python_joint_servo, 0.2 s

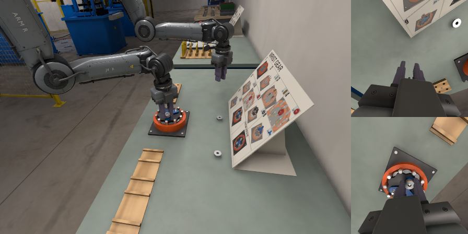R joints -6 -1 -48 91 67 -85 33, 288 -29 77, 0 0 -100, -79 -62 0, 24. L joints 15 1 4 77 -33 -91 -16, 507 237 120, 0 1 -100, -70 -71 0, 24. Torso joints 680. Base. Camera 467 -615 506, -19 78 -59, 98 18 -7
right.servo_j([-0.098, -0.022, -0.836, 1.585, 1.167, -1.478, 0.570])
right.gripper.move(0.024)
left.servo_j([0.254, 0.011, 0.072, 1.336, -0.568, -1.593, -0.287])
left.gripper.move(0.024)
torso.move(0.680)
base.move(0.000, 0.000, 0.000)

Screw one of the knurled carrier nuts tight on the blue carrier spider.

right.servo_j([-0.110, -0.053, -0.807, 1.576, 1.235, -1.443, 0.977])
right.gripper.move(0.000)
left.servo_j([0.255, 0.011, 0.071, 1.335, -0.567, -1.592, -0.286])
